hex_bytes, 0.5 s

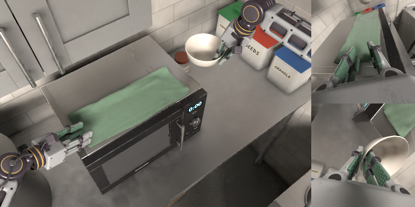R 209 708 707, -28 95 16, -84 -32 45, 11. L -257 758 426, 58 43 69, 75 3 -66, 34. Camera 1081, -3 81 58, 100 3 0

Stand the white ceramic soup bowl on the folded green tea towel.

CF2AAB8088007E482FFF17FD7FE7FC800800800B29
